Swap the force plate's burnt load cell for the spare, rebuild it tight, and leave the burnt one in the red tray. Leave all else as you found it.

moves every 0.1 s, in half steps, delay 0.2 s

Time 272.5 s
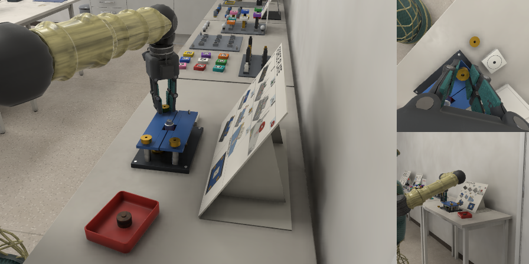C530 R476613478500600500596500529025e433544367

R497500500501602502500
R497500500501602502500
R496500501501602502500
R496500501500602503500
R497500503500602503500
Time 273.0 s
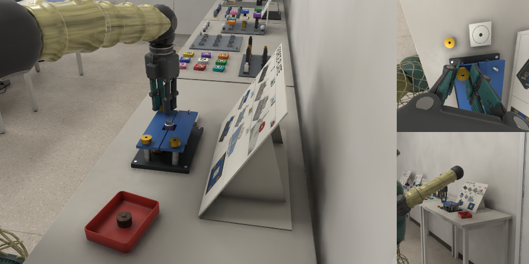C530 R476613478501600500577500437025e430536369

R496500501501602502500
R496500501501602502500
R496500501501602502500
R497500503501602502500
R497500503501604502500
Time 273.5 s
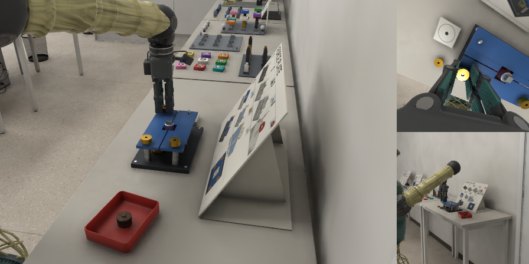C530 R476613478501600500491500400025e425526373

R497500503501604502500
R497500503500602500500
R497500503500588500500
R498500501500482500500
hold
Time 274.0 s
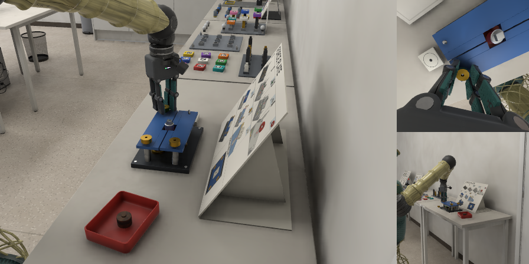C530 R476613478500600500414500449025e419515380

R500500500501478502504
hold
hold
R500500500500500500500
hold
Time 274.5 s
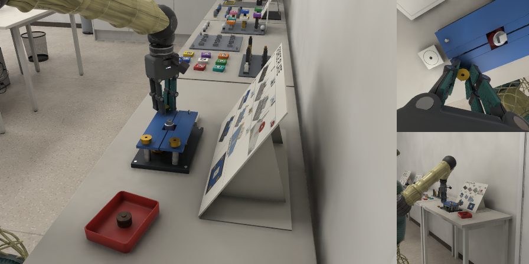C530 R476613478500600500422500437024e420516380

hold
hold
R500500500500500500518
hold
hold
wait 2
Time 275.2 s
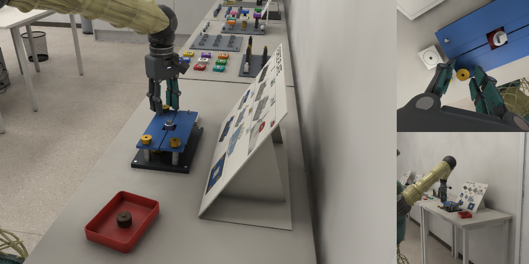C530 R476613478500600500422500437042e420516380

hold
R500480500500498500500
R500462503500490500500
R496464511500458500500
R494478524500422500500
R495490531500404500500
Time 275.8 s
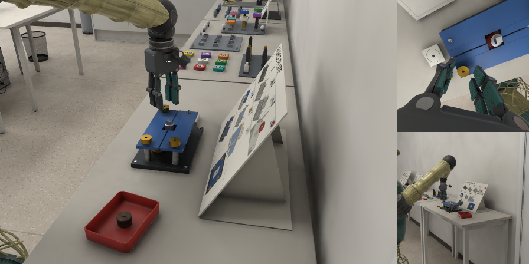C530 R476608479500600500427500432042e419515379

R493496535500400500500
R492498536499402498500
R493502538499402498500
R492508536500402500500
R492516533500400500500
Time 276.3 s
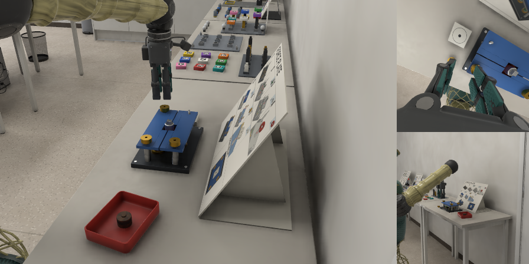C530 R474606487500600500508500400042e424524380

R494522526500400500500
R496528522500402500500
R497532515500402500500
R497538508500408500500
R497552503500440500500
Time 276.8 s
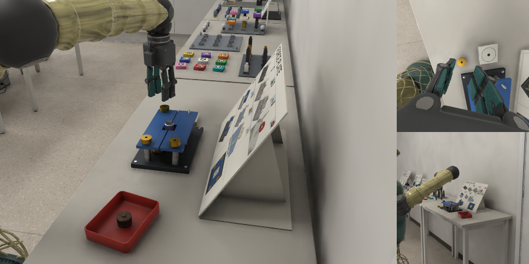C530 R472611495500600500586500448042e430536383

R500560500500476500500
R500540500500494500500
hold
hold
R500498500
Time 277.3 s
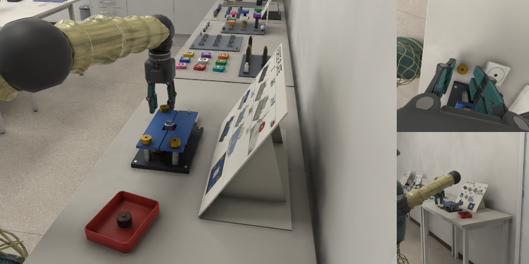C530 R472623496500600500599500484042e434546384

R500504500
R498518501
R497530500
R499532498
R500524500
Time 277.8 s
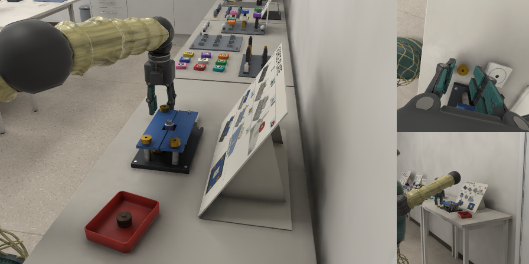C530 R472625496500600500599500483042e435547384

R498512501
R498504501
hold
R500500500500500500478
hold
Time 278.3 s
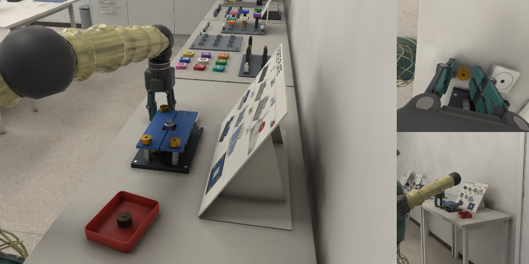C530 R472630496500600500599500483042e435550384

hold
hold
R500500500500500500493
hold
hold
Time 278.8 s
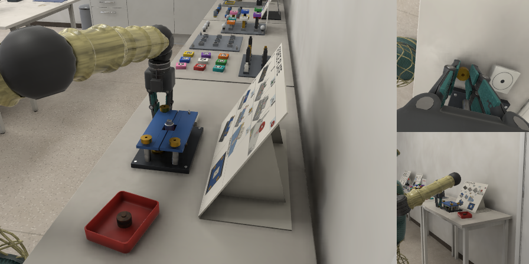C530 R472630496500600500599500483023e435550384

R500482500
R500462500500492500500
R500446500500460500500
R500440500499424498500
R500438500499408498500
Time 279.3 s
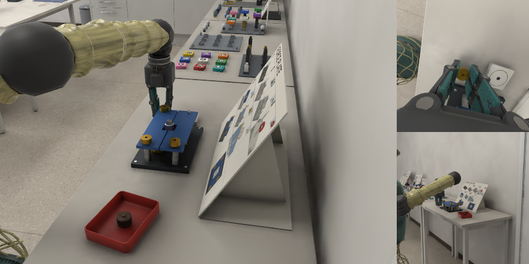C530 R472625496500600500599500490023e435548383

R500438497500406500500
R509442489500404500500
R523452480500404500500
R532470470500408500500
R541488462499410498500
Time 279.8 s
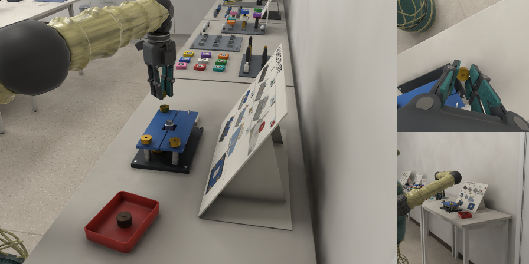C530 R473608494500600500572500570023e434547381

R544496459499410498500
R543500461499408498500
R543500458499408498500
R543500458499410498500
R540504460499414498500
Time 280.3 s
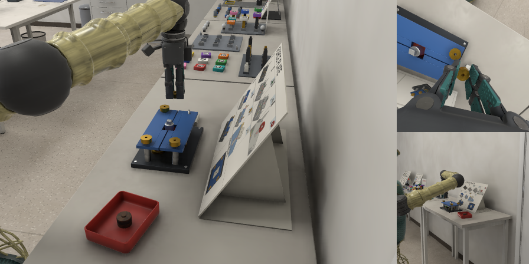C530 R484606484500600500493500600023e436552374

R537508466499418498500
R524512476500444500500
R509514492500476500500
R500510500
R498506501
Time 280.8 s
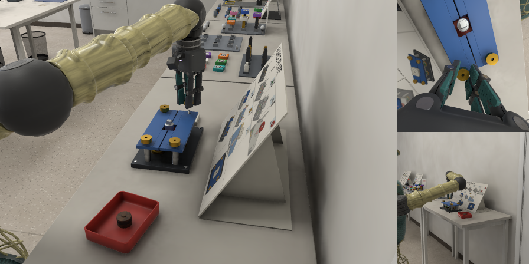C530 R494608475500600501433499574023e437558369

R500504500
hold
R498500501
hold
hold
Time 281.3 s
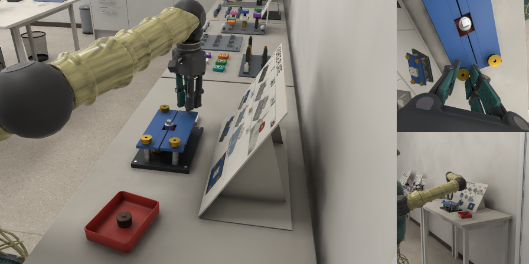C530 R494609475500600500432500574023e437559369

hold
R498502501
R498506501
R498510501
R500512500
R500512500
R500512500500508500500
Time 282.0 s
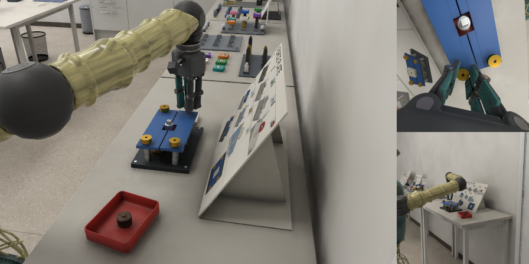C530 R493611475500600500432500574023e437559369

R500506500500542500500e497484503
R498500501500580500500
R498500501500596500500
R498500501500600500500
R498500501500602500500
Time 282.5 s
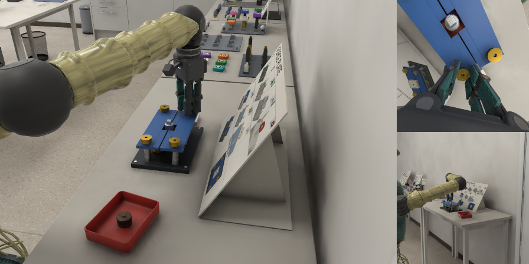C530 R493613475500600500459500591023e437558369

R498500501501602502500
R498500501501604502500
R498500501501604502500
R498500501500604500500
R498500501500604500500
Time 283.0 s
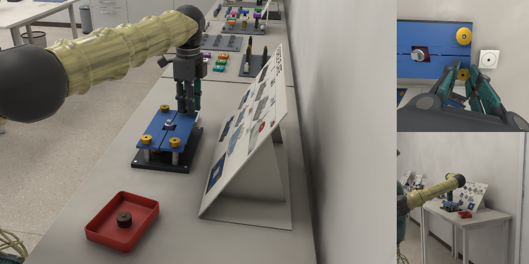C530 R493613475500600500551500586023e436552370

R498500501501606502500
R498500501501606502500
R498500501500604500500
R498500501500604500500
R498500501501604502500
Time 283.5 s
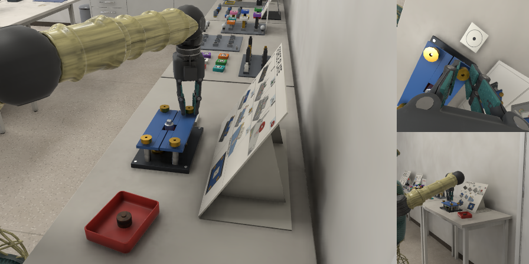C530 R493613475500600500600500503023e434546371

R498500501501604502500
R498500501501604502500
R498500501500604500500
R498500501500606500500
R498500501501606502500
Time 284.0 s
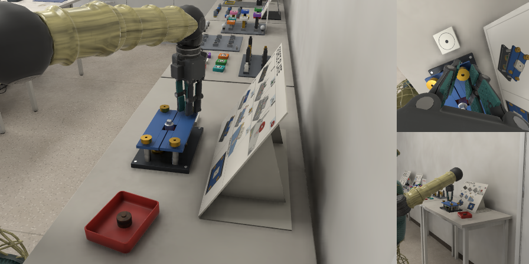C530 R493613475500600500558500418023e431538374

R498500501501604502500
R498500501501606502500
R498500501500608500500
R498500501500608500500
R498500501500610500500
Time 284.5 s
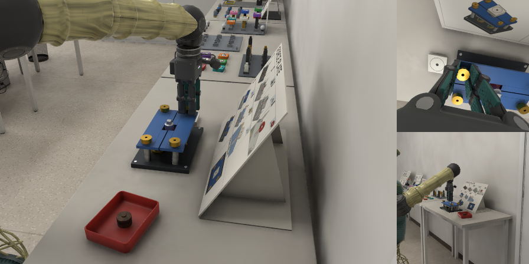C530 R493613475500600500462500407023e427530378

R498500501500610500500
R498500501500606500500
R498500501500572500500
R498500501500530500500
hold
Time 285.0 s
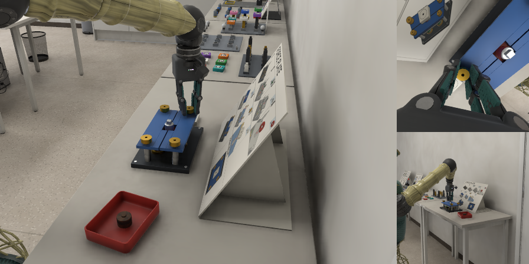C530 R493613475500600500401500485023e422520385

hold
R500498500500500500500
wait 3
R498500501500498500510
R498500501500494500500
R500500500500482500500
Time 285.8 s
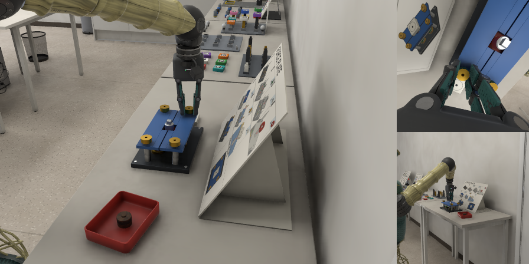C530 R493613475500600500400500499023e421519386

R500500500500444500500
R500500500500408500500
R500500500500394500500
R500500500500392500500
R500500500499392498500
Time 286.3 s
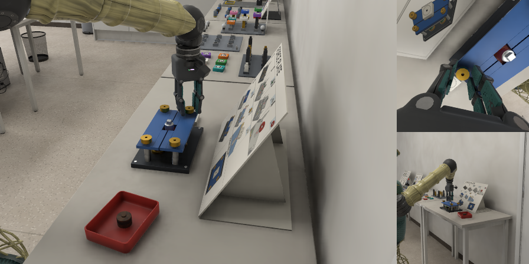C530 R493613475500600500409500459033e424523382

R500500500499392498500
R500500500500394500500
R500500500500396500500
R497502500500396500500
R498500501500396500500
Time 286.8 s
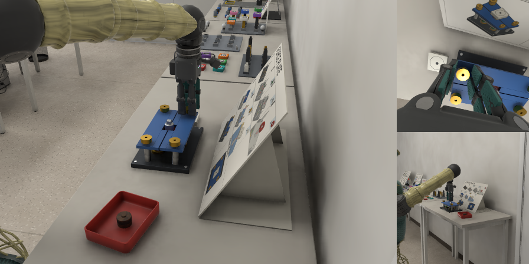C530 R493613475500600500487500401033e429533376

R500500500500398500500
R500500500499398498500
R498500501499396498500
R498500501500396500500
R500500500500396500500
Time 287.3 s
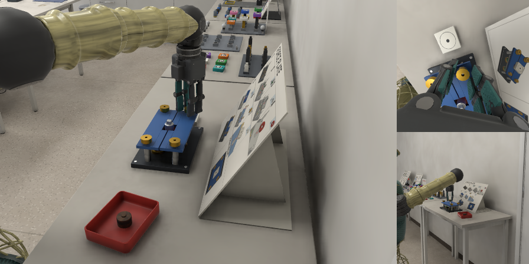C530 R493613475500600500576500434033e432541373

R502500499500396500500
R500500500499396498500
R500500500499398498500
R498500501500398500500
R500500500500396500500
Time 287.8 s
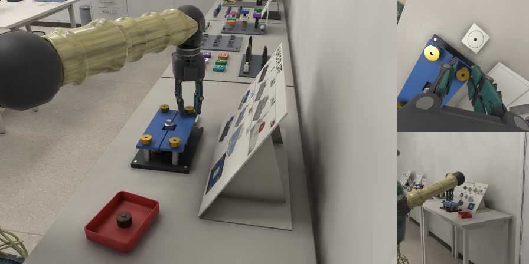C530 R493613475500600500596500527033e435548370

R500500500499396498500
R498500501499396498500
R498500501500396500500
R500500500500396500500
R500500500499408498486
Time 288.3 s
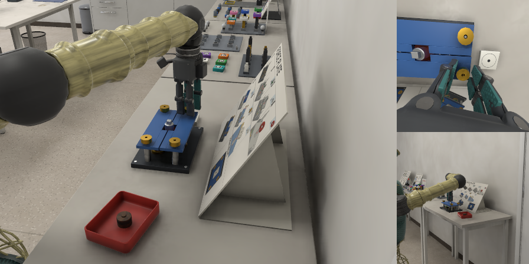C530 R493613475500600500530500595033e436554369

R498500501499452498500
R498500501500502500500e498490504
R500500500500552500500e494474505
R500500500500588500500
R500500500501602502500
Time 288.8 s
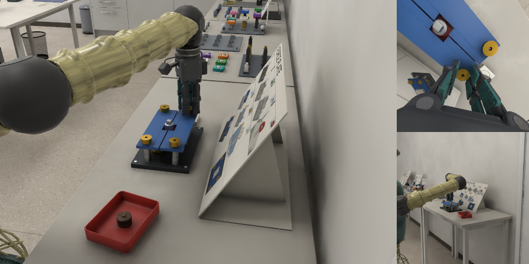C530 R493613475500600500474500597025e437556369

R500500500501604502490
R500500500501604502500
R500500500500604500500
R500500500500604500500
R500500500500604500500
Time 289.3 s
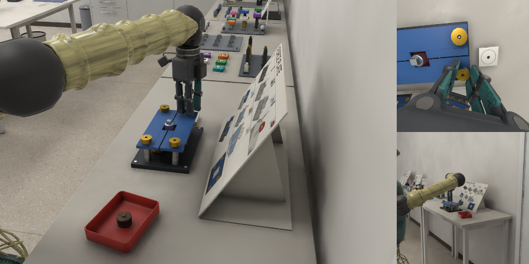C530 R493613475500600500561500579025e435550370

R500500500500602500500
R500500500501604502500
R500500500501604502500
R500500500501604502500
R497500500500604500500
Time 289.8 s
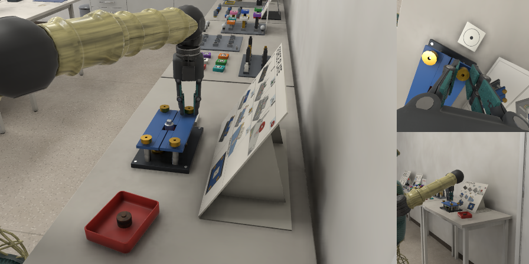C530 R493613475500600500600500493025e433543372

R497500500500604500500
R497500500501604502500
R497500500501606502500
R497500500501608502500e484462519
R497500500501608502500
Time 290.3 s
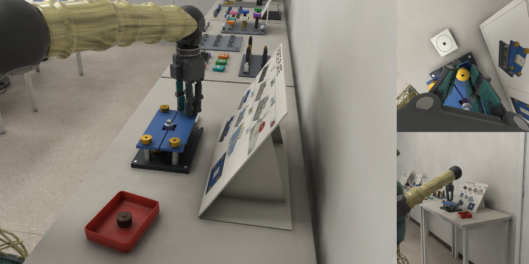C530 R493613475500600500549500413025e430535375

R498500501501608502500
R498500501501608502500
R498500501501610502500
R498500501500610500500
R498500501500608500500
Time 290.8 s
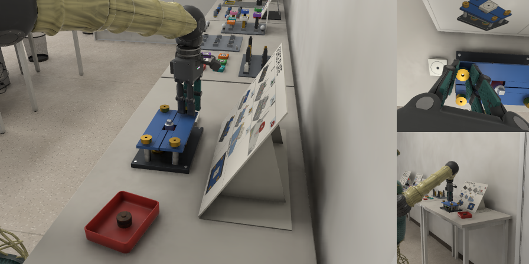C530 R494613475500600500451500413025e425526381

R498500501500608500500
R498500501500586500510
R498500501500538500508
R498498501500482500500
R500498500500430500500e514520483
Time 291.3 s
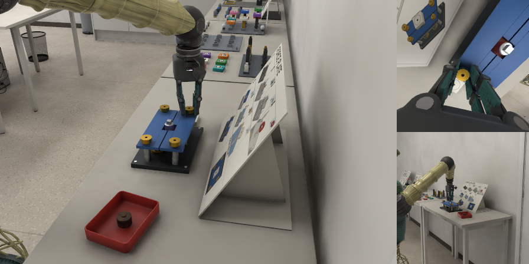C530 R493613475500600501400500492027e420517388

R502500499499400498500
R500500500499392498500
R500500500500392500500
R500500500500390500500
R500500500500390500500
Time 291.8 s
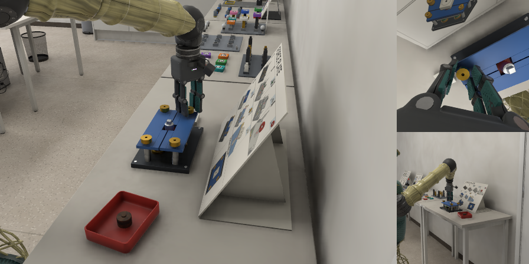C530 R493613475500600500424500435033e423522383

R498500501499392498500
R500500500499394498500
R500500500500394500500
R500500500500396500500
R500500500500396500500
